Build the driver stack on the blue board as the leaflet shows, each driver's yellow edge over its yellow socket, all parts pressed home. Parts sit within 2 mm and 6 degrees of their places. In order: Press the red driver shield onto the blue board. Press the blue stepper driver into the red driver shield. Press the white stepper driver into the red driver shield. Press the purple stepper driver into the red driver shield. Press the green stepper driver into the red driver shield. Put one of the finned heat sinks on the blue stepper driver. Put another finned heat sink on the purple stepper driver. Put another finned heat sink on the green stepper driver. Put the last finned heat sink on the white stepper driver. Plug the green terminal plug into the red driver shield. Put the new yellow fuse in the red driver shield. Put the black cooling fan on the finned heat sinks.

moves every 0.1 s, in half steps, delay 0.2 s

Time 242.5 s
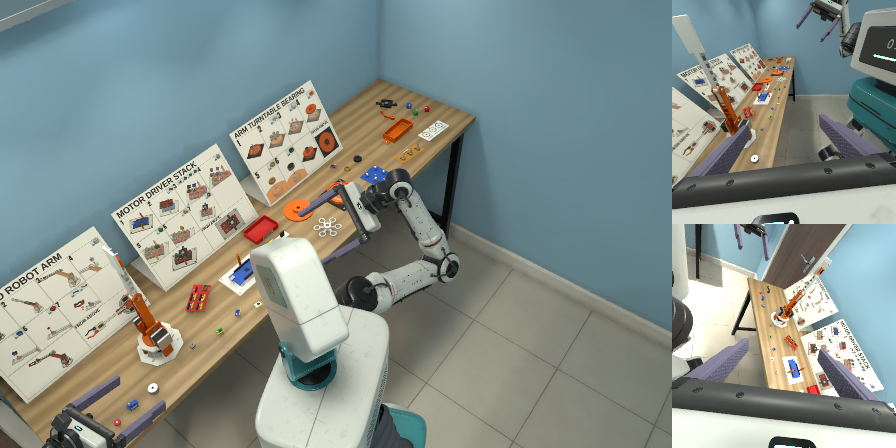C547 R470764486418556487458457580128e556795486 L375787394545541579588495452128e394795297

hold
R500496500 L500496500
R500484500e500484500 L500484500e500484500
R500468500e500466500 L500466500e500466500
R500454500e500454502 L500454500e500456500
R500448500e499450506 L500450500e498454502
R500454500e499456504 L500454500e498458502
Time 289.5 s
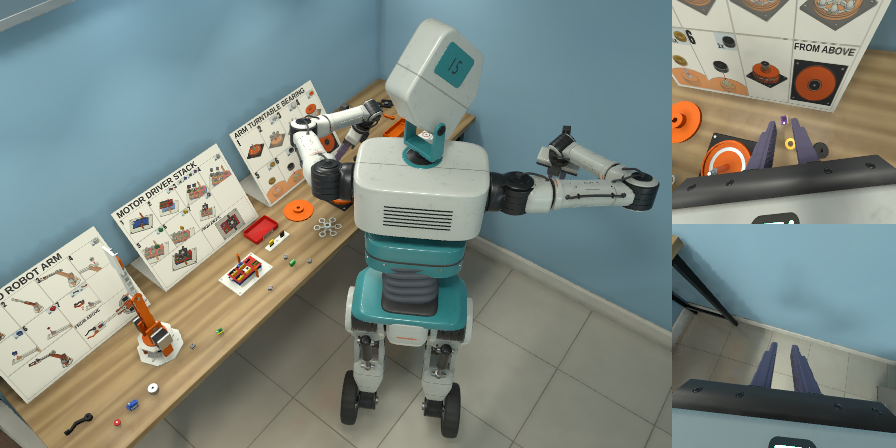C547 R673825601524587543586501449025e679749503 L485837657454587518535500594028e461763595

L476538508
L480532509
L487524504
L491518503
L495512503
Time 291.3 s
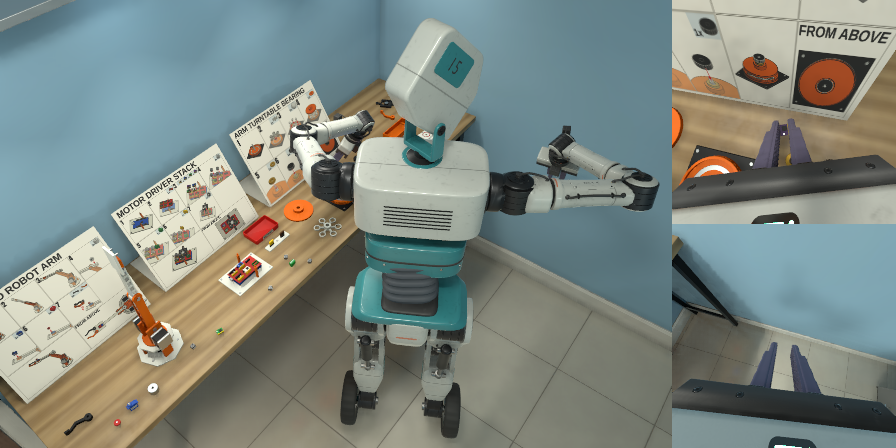C547 R673825601524587543586501449025e679749503 L479848659454587517535500594015e461768594

L500464500
L502468500
L502478500
L500488500
hold
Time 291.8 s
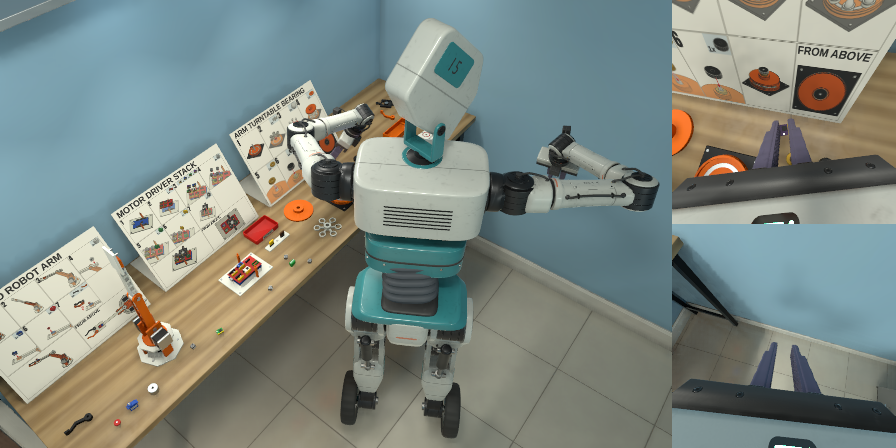C547 R673825601524587543586501449025e679749503 L479840659454587518535499594015e459764594

hold
hold
L502480500
L502458500
L500440500
L498436498
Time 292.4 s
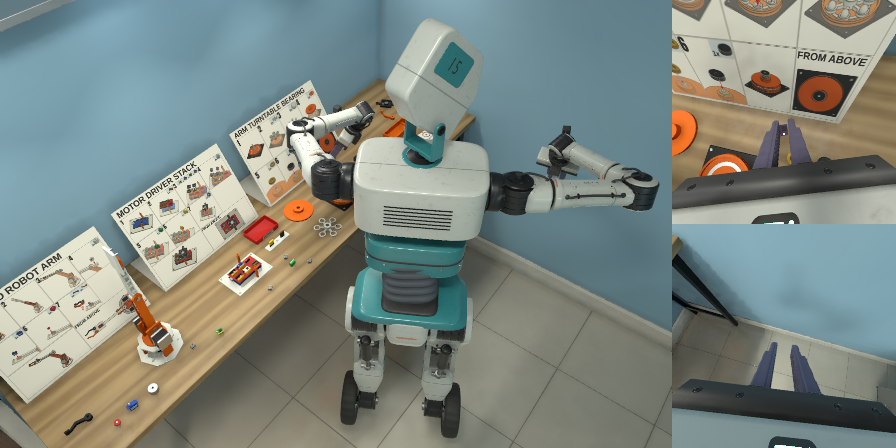C547 R673825601524587543586501449025e679749503 L479836659454587518535499594015e458762594

L500452498
L500474500
hold
hold
L500500500
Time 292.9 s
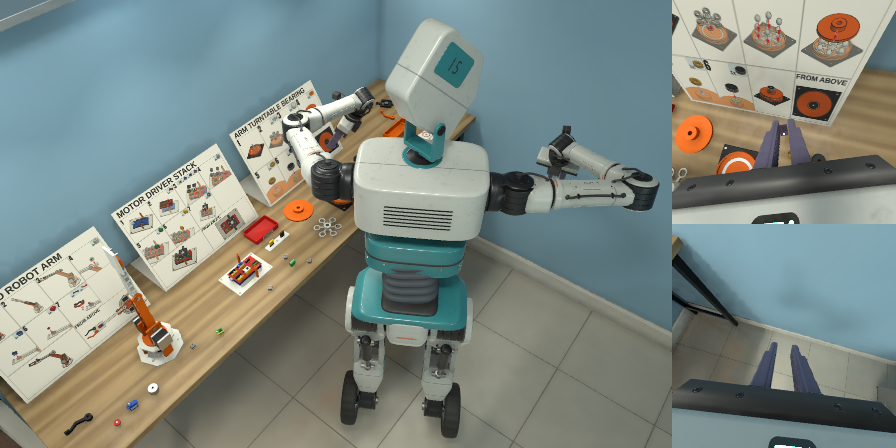C547 R673825601524587543586501449025e679749503 L479824659454587518535500594015e456758594

hold
B499500501
B494500507
B486500520
R498498500 L496498497 B476499535
B467499549
R498498500 B459498559
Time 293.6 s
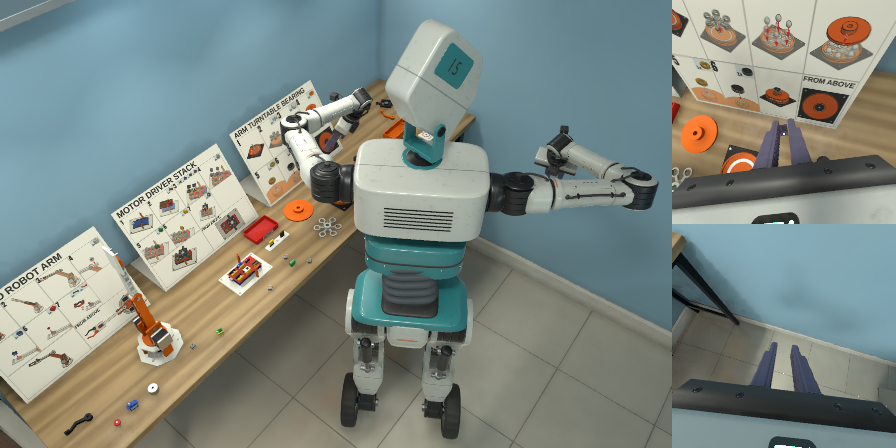C547 R669825603522587543588501452025e678749506 L472825653453587515531500595015e450758584

L498500498 B454497566
B452497570
R500500500 B451497572
L500500500 B453497569
B457497564
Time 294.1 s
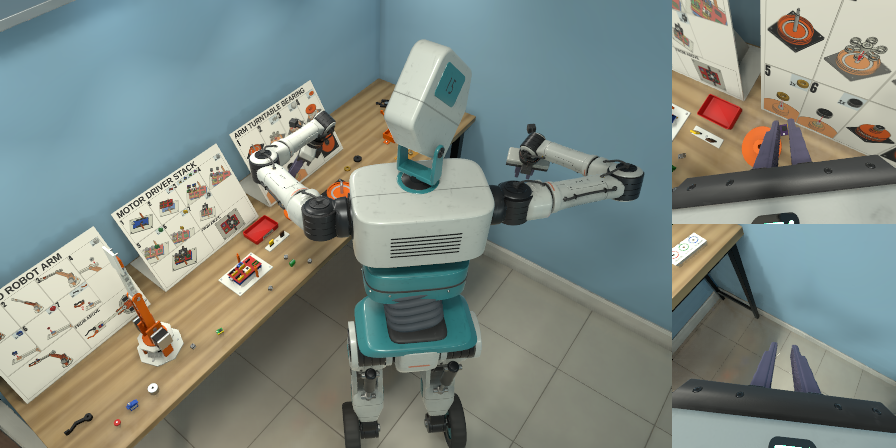C547 R639825607511587547597501475025e671749516 L436824608451587504507499600015e431758534

B463498555
L502500502 B470498544
R502500500 B479499531
L501500504 B489500517
R504502501 L503502507
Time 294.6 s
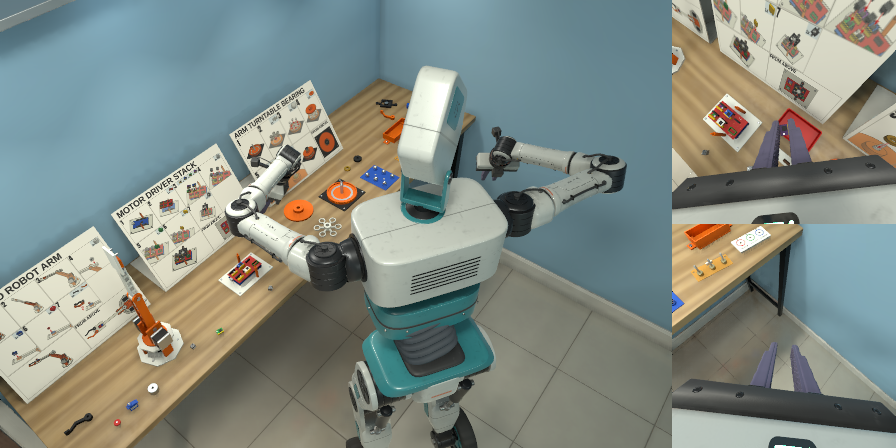C547 R614825604501587549600501496025e665749522 L415824563451587494486499599015e426758493

L501502504
hold
hold
hold
L500500500
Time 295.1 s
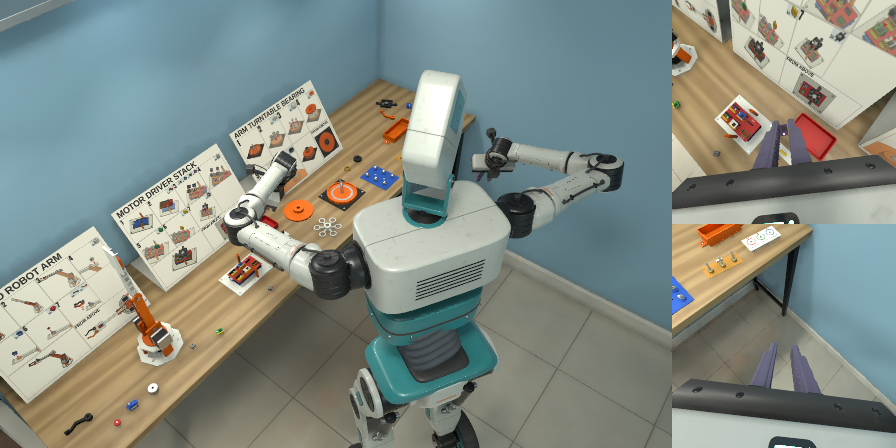C547 R612825604500587549600501497025e664749522 L414824560451587493485500599015e426758493

hold
hold
L498498498500506500500
L495498495500518500500
L488496486500538500500
L483496479500554500500
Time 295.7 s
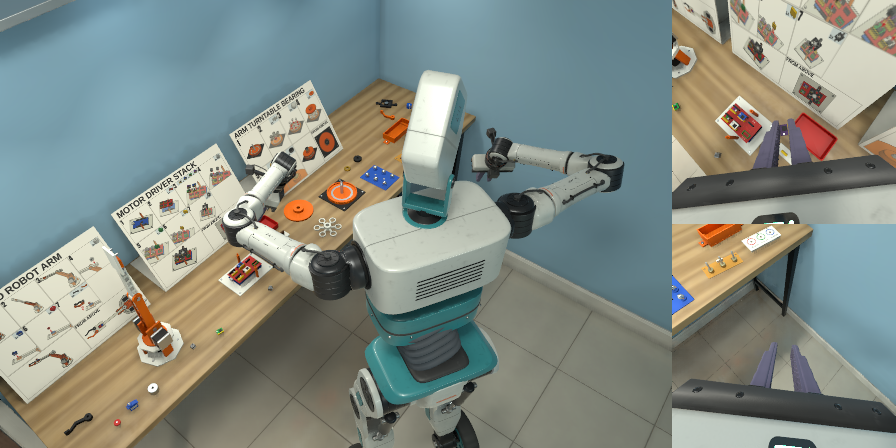C547 R612825604500587549600501497025e665749522 L414824559451587496491500600015e424757490

L482496473500566500500
L484496471500570500500
L486498471498572498500
L486498471498572498500
L487500469500572500500
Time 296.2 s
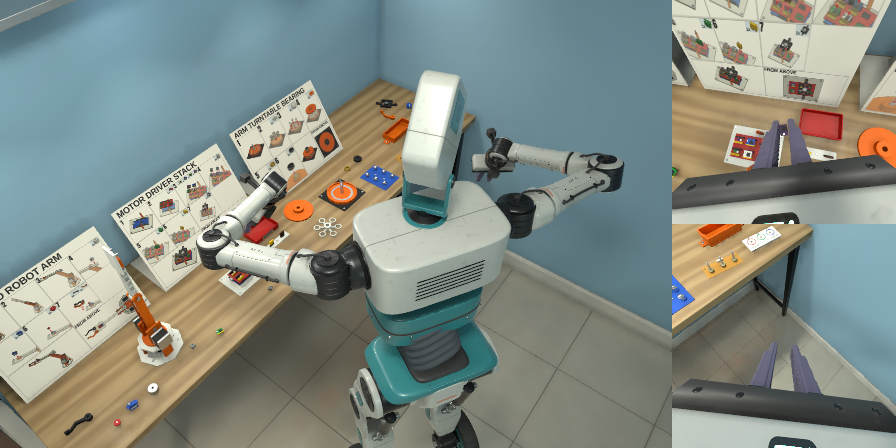C547 R612825604500587549600501497025e665749521 L410823552457587525550500587015e410754466

L487500468500572500500
L487500466500570500500
L487500468500568498500
L489500470500562498500
L490500472500558500500
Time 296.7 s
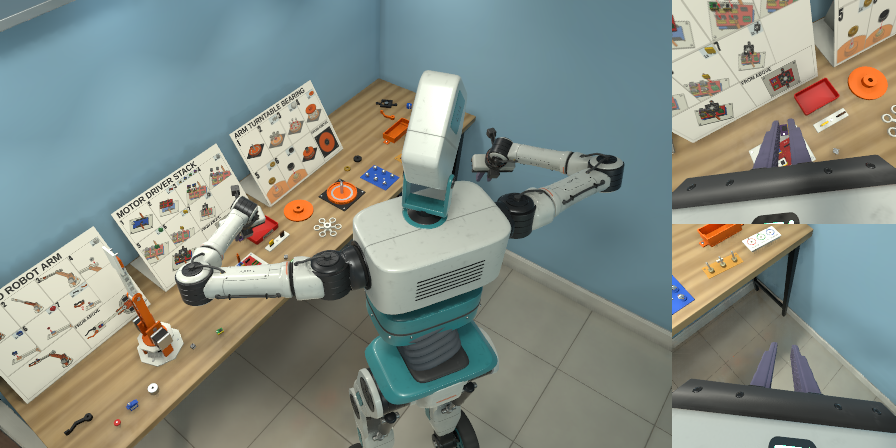C547 R612825604500587549600501497025e665749521 L407823543482587546593500538015e406751438

L494502473500556502500
L494504473500554500500
L493504470498552500500
L491506468498552500500
L493508468500554500500
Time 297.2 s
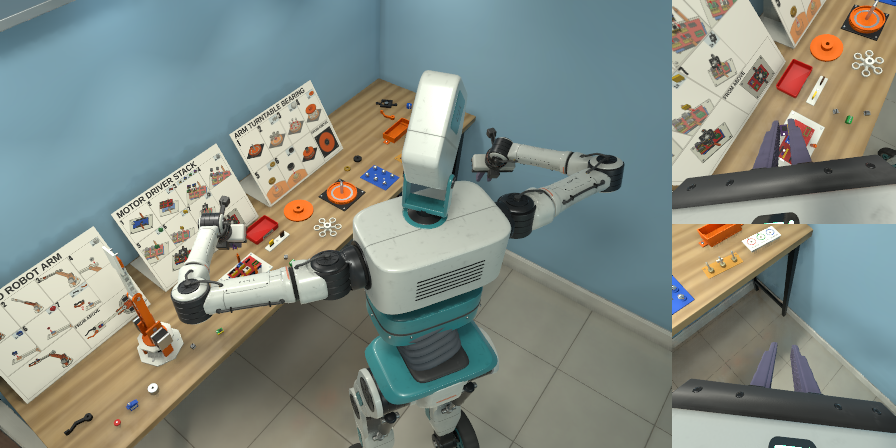C547 R612825604500587549600501497025e665749522 L405823535507587549599499487015e407749428

L495512469500554500500
L495520471500552500500
L494526475500546500500
L495536483500530502500
L497540491500516502500e497502518
